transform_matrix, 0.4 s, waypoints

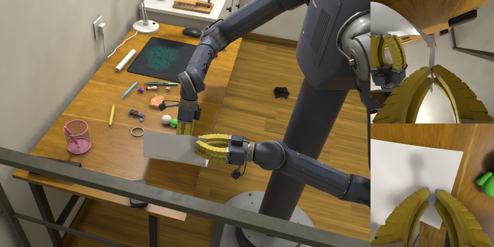R 474 28 11, 9 32 -94, -27 -90 -33, 13. L 440 155 134, 96 -27 -9, 28 95 15, 0. Camera 564 940 953, -7 -73 -68, -100 5 5
right matrix: 0.959 -0.268 0.092 0.474 -0.283 -0.904 0.322 0.028 -0.003 -0.335 -0.942 0.011; gripper: 0.013
left matrix: -0.048 0.281 0.958 0.440 0.169 0.948 -0.270 0.155 -0.984 0.149 -0.093 0.134; gripper: 0.000

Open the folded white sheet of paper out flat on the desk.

right matrix: 0.959 -0.268 0.092 0.487 -0.283 -0.902 0.325 0.036 -0.004 -0.338 -0.941 0.005; gripper: 0.012
left matrix: 0.099 0.249 0.963 0.437 0.625 0.738 -0.255 0.106 -0.774 0.628 -0.083 0.121
